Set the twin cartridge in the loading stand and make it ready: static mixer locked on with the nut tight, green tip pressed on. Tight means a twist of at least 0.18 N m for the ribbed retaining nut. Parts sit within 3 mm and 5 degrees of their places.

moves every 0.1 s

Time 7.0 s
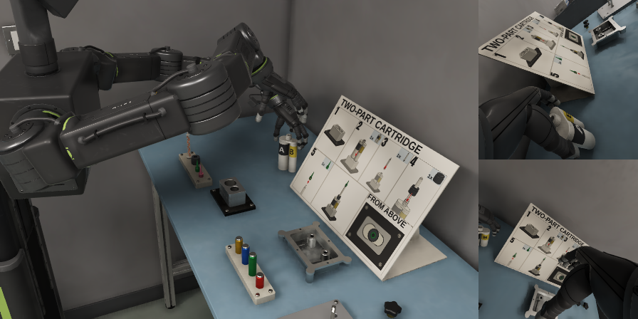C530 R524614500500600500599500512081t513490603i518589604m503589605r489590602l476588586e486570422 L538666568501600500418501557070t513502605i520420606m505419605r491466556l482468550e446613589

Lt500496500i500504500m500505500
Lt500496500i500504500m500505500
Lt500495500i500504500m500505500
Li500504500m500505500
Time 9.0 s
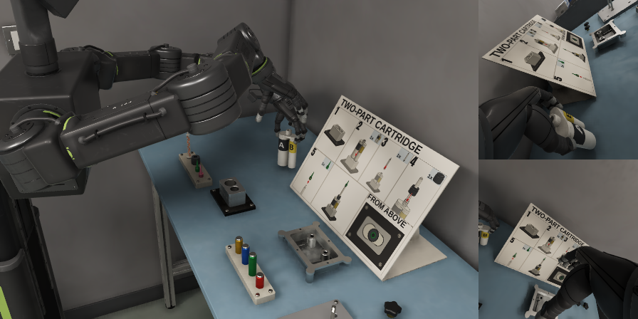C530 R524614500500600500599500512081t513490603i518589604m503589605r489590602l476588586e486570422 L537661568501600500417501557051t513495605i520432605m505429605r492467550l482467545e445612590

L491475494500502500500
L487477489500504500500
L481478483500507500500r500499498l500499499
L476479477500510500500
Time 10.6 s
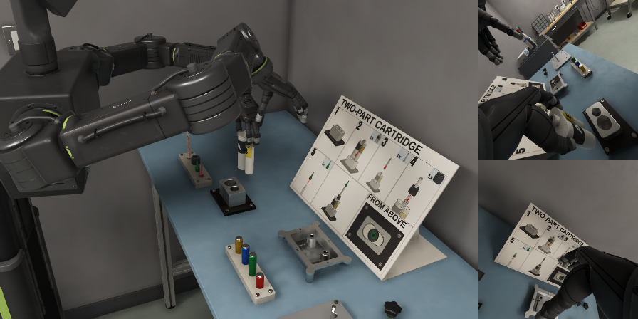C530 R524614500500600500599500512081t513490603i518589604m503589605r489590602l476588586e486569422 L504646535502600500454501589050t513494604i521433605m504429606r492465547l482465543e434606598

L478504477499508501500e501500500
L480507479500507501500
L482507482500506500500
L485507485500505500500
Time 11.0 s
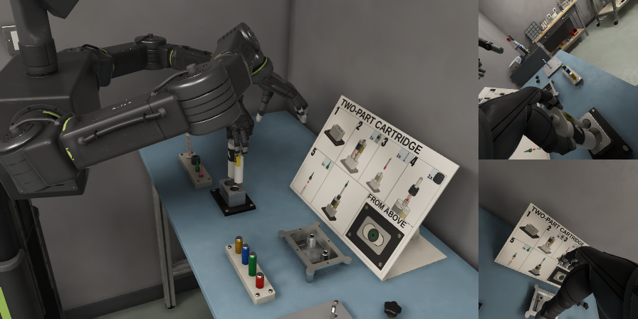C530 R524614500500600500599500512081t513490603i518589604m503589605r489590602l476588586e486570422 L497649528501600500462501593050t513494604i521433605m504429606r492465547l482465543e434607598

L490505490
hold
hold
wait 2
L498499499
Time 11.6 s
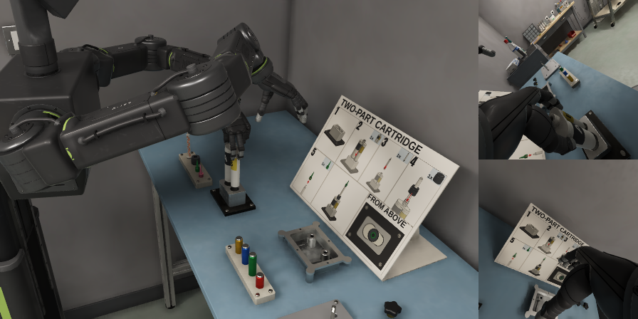C530 R524614500500600500599500512081t513490603i518589604m503589605r489590602l476588586e486570422 L496650526501600500464501593050t513494604i521433605m504429606r492465547l482465543e434607598

L497501499499501499500
L496503499499502498500m501511497r500499500
L496503500498502498500
L497504500
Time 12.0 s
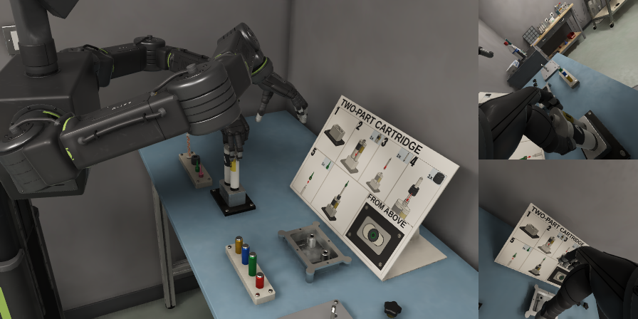C530 R524614500500600500599500512081t513490603i518589604m503589605r489590602l476588586e486570422 L495651526503600498465503594050t513494604i521433605m505429605r492464547l482465543e433608598

L498504499499501499500
L498505499
L499504499
L499504499
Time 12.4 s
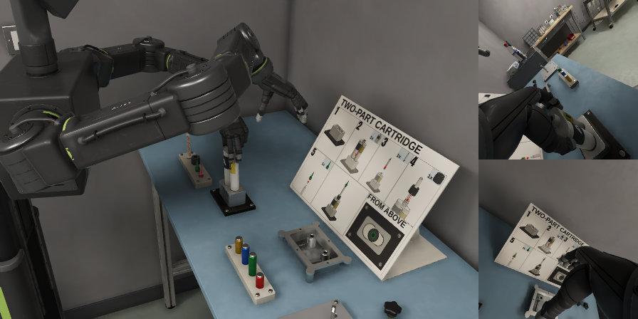C530 R524614500500600500599500512081t513490603i518589604m503589605r489590602l476588586e486570422 L495653526503600497466504594050t513494604i521433605m505429605r492464547l482465543e432609598

L499504499
L499505499
L499504499
L499504498
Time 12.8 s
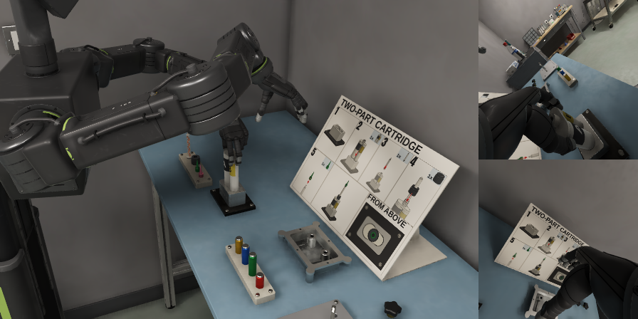C530 R524614500500600500599500512081t513490603i518589604m503589605r489590602l476588586e486570422 L495655526503600497466504594050t513494604i521434605m505429605r492464547l482465543e432609598

L499504498
L499504499
L499504499
L499504499
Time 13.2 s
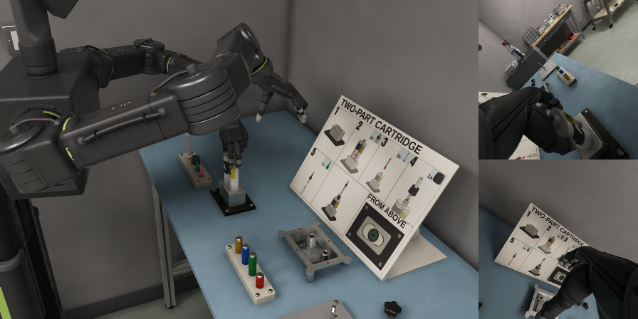C530 R524614500500600500599500512081t513490603i518589604m503589605r489590602l476588586e486570422 L495657526503600497466504594050t513494604i521434605m505429605r492464547l482465543e432610598

L499505499
L499505499
L499505499
L499504499
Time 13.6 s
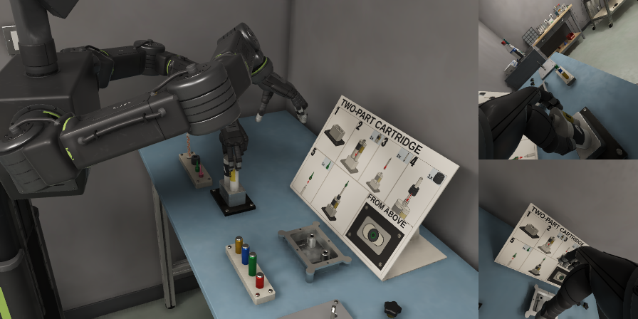C530 R524614500500600500599500512081t513490603i518589604m503589605r489590602l476588586e486570422 L495659526503600497466504594050t513494604i521434605m505429605r492464547l482465543e432611598

L499504498
L499504498
L499504499
L499504499
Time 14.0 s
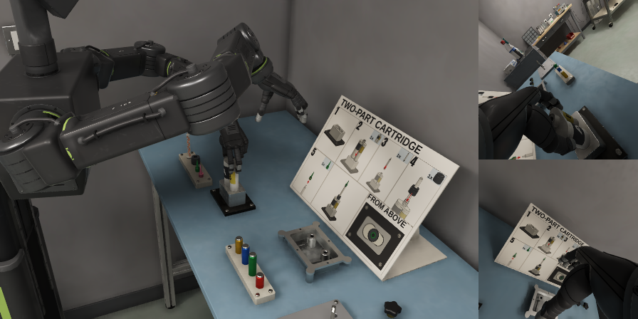C530 R524614500500600500599500512081t513490603i518589604m503589605r489590602l476588586e486570422 L495661526503600497466504594050t513494604i521434605m505429605r492464547l482465543e432612598

L499504499
L499504499
L499504499
L499505499
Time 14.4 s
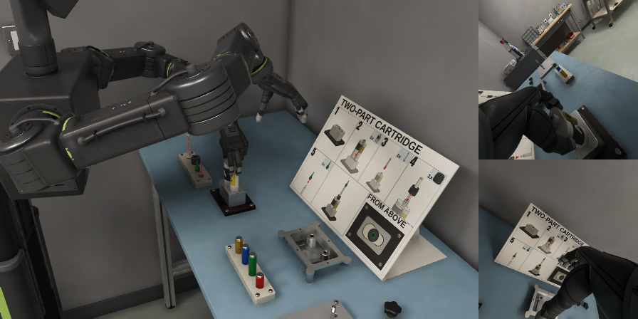C530 R524614500500600500599500512081t513490603i518589604m503589605r489590602l476588586e486570422 L495662526503600497466504594050t513494604i521434605m505429605r492464547l482465543e432612598

L499499499
hold
hold
hold
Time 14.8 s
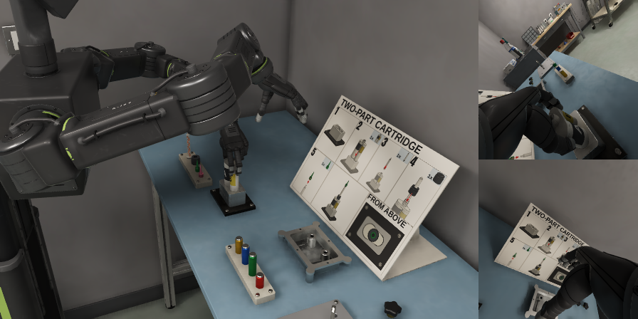C530 R524614500500600500599500512081t513490603i518589604m503589605r489590602l476588586e486570422 L495662526503600497466504594050t513494604i521434605m505429605r492464547l482465543e432612598

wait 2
Lt500484499i498507499m501510499
Lt500493500i499503500m501505500
Lt500501500i500499500m500499500
Li500499500
Lt500501500i500498500m500498500
Lt500502500i500498500m500498500
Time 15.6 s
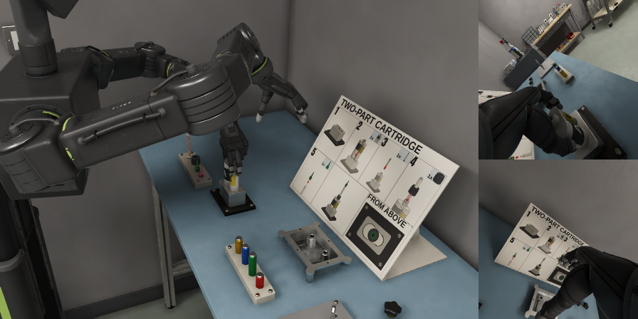C530 R524614500500600500599500512081t513490603i518589604m503589605r489590602l476588586e486570422 L495662526503600497466504594055t512496604i521431605m505426605r492464547l482465543e432612598

Lt500504500i500496500m500497500
Lt500508500i499486500m500491500r500500501l500500501
Lt500508500m500491500r500502505l500502504
Li499490500r500501504l500501503
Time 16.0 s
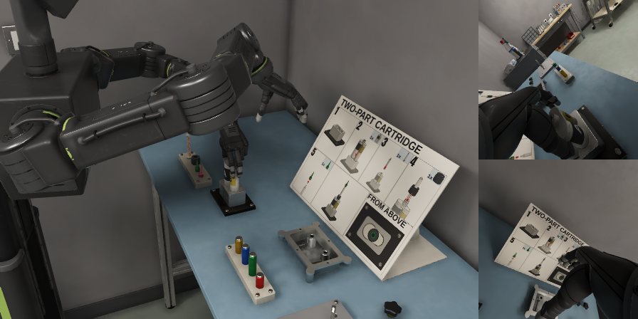C530 R524614500500600500599500512081t513490603i518589604m503589605r489590602l476588586e486570422 L495662526503600497466504594072t512503604i520420606m505418605r492465549l482466544e432612598

Lm501498500
Li500499500r500500502l501501503
hold
Ll501501503
Lr500500502
hold
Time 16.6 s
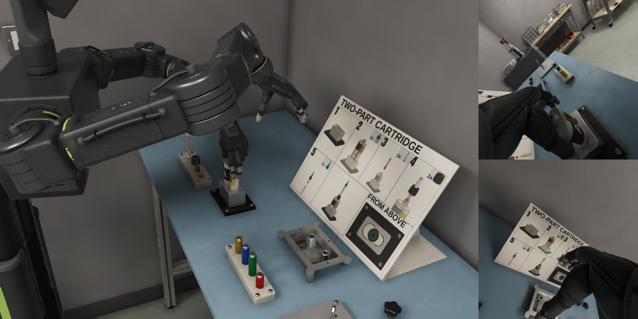C530 R524614500500600500599500512081t513490603i518589604m503589605r489590602l476588586e486570422 L495662526503600497466504594077t512506604i520416606m506416605r492466553l482468549e432612598

hold
R497499489500499500500e498495491 L499493499t500499500r500500501
R494499480500497500500e494488480 L499485499
R492499470500496500500e489481471 L499478498
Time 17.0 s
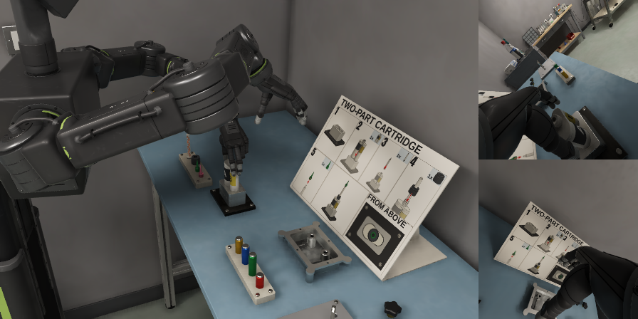C530 R523614496500600500599500514081t513490603i518589604m503589605r489590602l476588586e485568419 L495659527503600497466504594076t512505604i520416606m506416605r492466555l483468550e432611598

R491498465500496500500e485478468 L498475499
R490499461500496500500e482476465 L496471502501497501500
R489500459500495500500e480478463 L493470507502495503500
R488501456500494501500 L490476513502493503500
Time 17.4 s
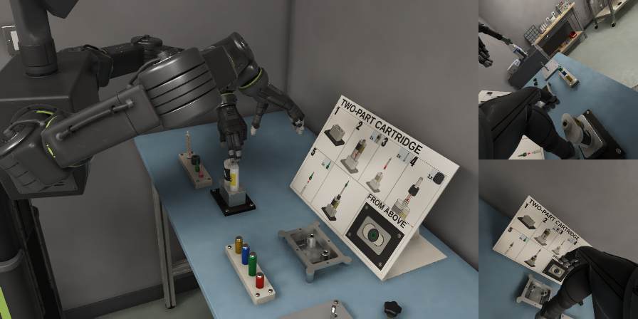C530 R520614483501600500598499520081t513490603i518589604m503590605r489590602l476588586e479560406 L493650528502600499462502593076t512505604i520416606m506416605r492466555l483468550e431608599

R487500453500494501500 L488486518502492502500
R487500451500494501500e481506450 L485494522501490501500
R486501449500494500500 L483498526500490500500t500498500i500502500m500503500
R484501447499494500500 L481499530500489500500t500495501i500501500m500502500
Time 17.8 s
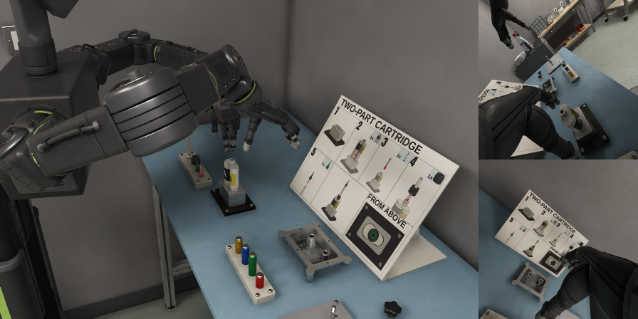C530 R515615466500600501596500527081t513490603i518589604m503590605r489590602l476588586e472560389 L488647536501600499452501588073t512503604i520417606m506418605r492466555l483468550e422604603

R482502445499493500500 L479499533500489500500t500490501i500504501m500504500r500500499l500499499
R482502445499493501500 L477499536500489501500t500497500i500504500m500503500r500501500l500499500
R483502445500493501500 L476499537500489501500t500499500i500501500m500502500
R483502445500494501500e459528454 L475499538501489500500t500494500i500503500m500505500r500500499l500500499
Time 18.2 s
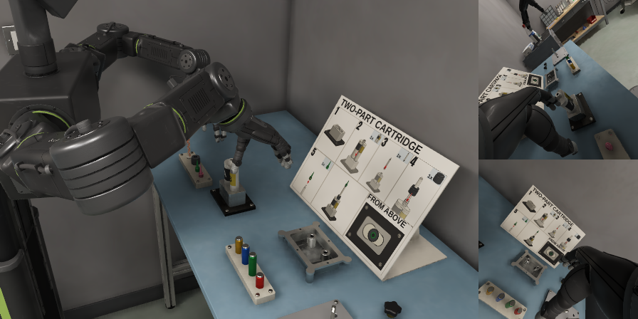C530 R509616447500600501594500535081t513490603i518589604m503590605r489590602l476588586e460569370 L480647549501600499440501580065t513498605i520420606m506421605r492467555l482467550e406600605

R483503446499494500500 L476499538501489500500t500497500i500501500r500500501l500500501
R482504448499494500500 L476500536501490500500i500503500m500505500
R482504449499494500500 L477500533500491501500t500499499i500502499m500505500
R483504450499494501500 L478502531500492501500i500502499
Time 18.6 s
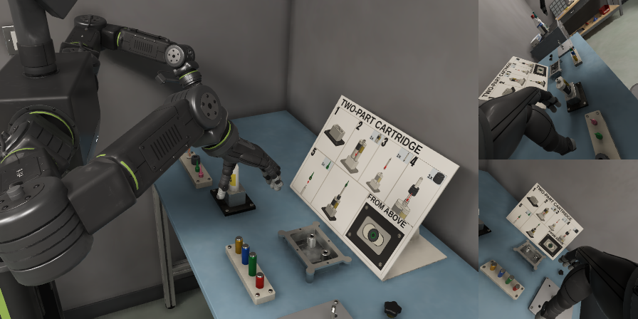C530 R503617429501600501591499542081t513490603i518589604m503590605r489590602l476588586e444581355 L472647562501600500431501572056t513494605i520424605m505427605r492466556l482467550e390594605

R483504452499494501500 L480505529500493500500t500497500i500503500m500505500
R483504454499494501500 L481508527501493500500t500496500i500505500
R484504457499495500500 L482510525501494500500t500495500i500506500m500505500
R485504460499496500500 L482511522500495500500t500496500m500503500
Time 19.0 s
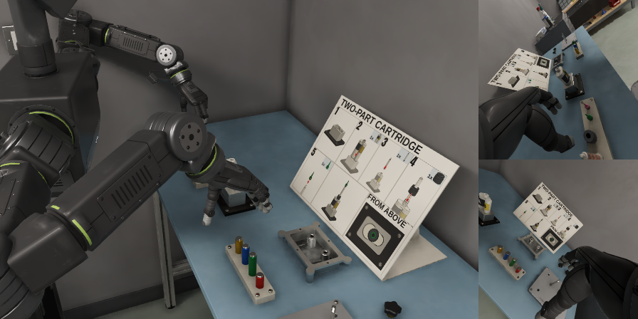C530 R497618413501600501587499549081t513490603i518589604m503590605r489590602l476588586e429595349 L466650572501600500425501566046t513490604i520430605m505433605r492466556l482467551e380590602

R486505463499496501500 L484512521500495500500t500496500i500505500m500505500e483497494
R488504467499496501500 L486511518500496501500t500496500i500505500m500503500
R489504472 L488509516500496500500i500505500
R493502481499498500500 L492506510t500496500i500502500m500502500r500500499l500500499
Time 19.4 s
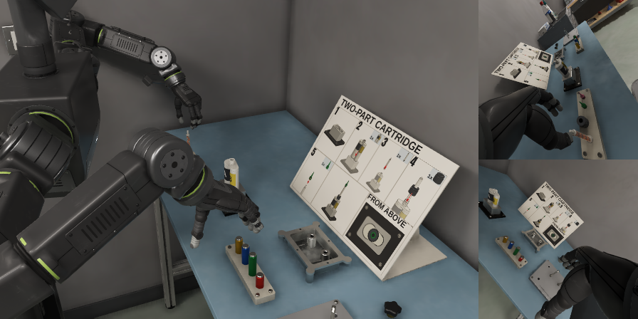C530 R493620402500600501585499552081t513490603i518589604m503590605r489590602l476588586e419604348 L461654578501600500422501562037t513486604i520435605m505436605r492466556l482467550e375589600

Lt500499500i500502500m500501500
L498501501
Lm500499500
Lr500500501
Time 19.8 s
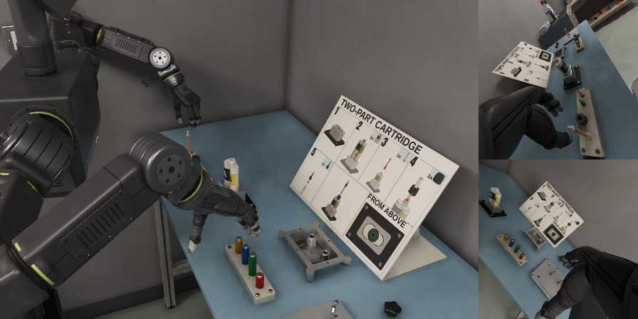C530 R493620401500600500585500553081t513490603i518589604m503590605r489590602l476588586e418606348 L461655579501600500421501562036t513485604i520436605m505437605r492466555l482467550e374589600

hold
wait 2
R498499499 L500500501
hold
hold
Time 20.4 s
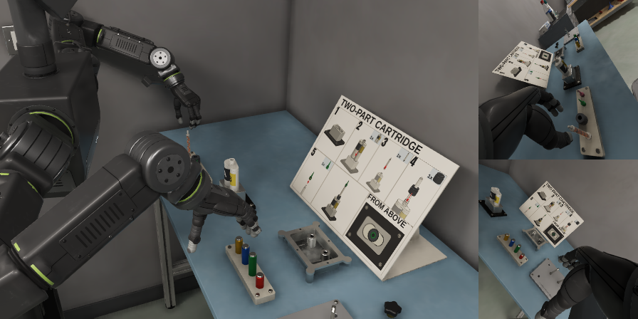C530 R493620401500600500585500553081t513490603i518589604m503590605r489590602l476588586e418606348 L461655579501600500422501562036t513485604i520436605m505436605r492466556l482467550e374589600

hold
L499505500
L499511500t500498500i500502500m500502500
L499518501t500495499m500503499r500500499
L499521501t500498500m500502500
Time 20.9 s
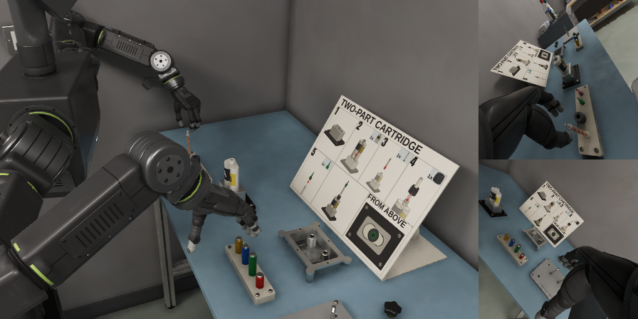C530 R493620400500600500585500553081t513490603i518589604m503590605r489590602l476588586e418606348 L461658579501600500422501562033t513483604i520438605m505438605r492466556l482467550e375589601

L499523501t500498500i500501500m500501500
L499522500t500493499i500504499m500504499r500500499l500500499
L499520500t500497500i500504500m500504500r500500501l500500501
L498517500t500496500i500502500m500503500r499500500l500501500
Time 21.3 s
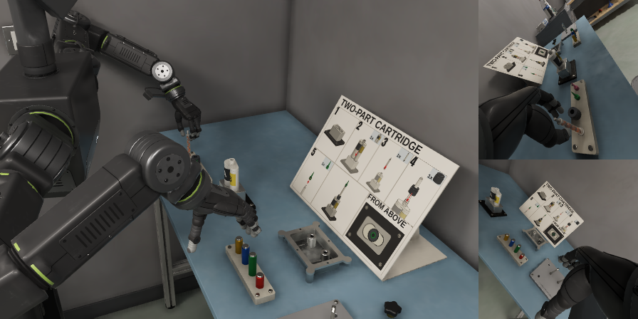C530 R493620401500600500585500553081t513490603i518589604m503590605r489590602l476588586e418606348 L461666579501600500422501562024t513478604i520441605m505441605r492466555l482467549e378590602

L498511500501500500500t500501501m500500501r500500501l500500501
Lt500498500i500501500m500501500
Lt500502500
Lt500501500
